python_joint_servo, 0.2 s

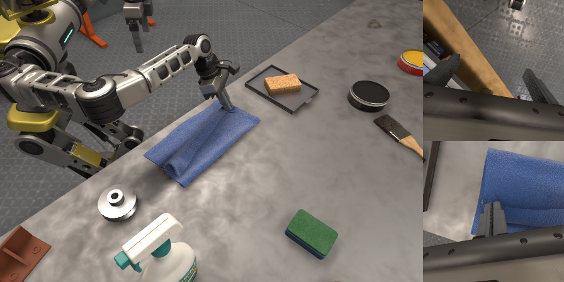R joints 99 28 -96 78 -105 80 68, 606 -166 30, 41 -12 -90, -28 -96 0, 3. L joints 121 16 -87 98 121 -97 85, 342 3 159, 0 0 -100, 0 100 0, 110. Torso joints 297. Camera 562 -815 633, -1 64 -77, 100 0 -1
right.servo_j([1.734, 0.497, -1.670, 1.366, -1.836, 1.399, 1.185])
right.gripper.move(0.003)
left.servo_j([2.113, 0.280, -1.511, 1.712, 2.119, -1.693, 1.482])
left.gripper.move(0.110)
torso.move(0.297)

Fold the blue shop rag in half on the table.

right.servo_j([1.729, 0.493, -1.672, 1.369, -1.839, 1.392, 1.185])
right.gripper.move(0.035)
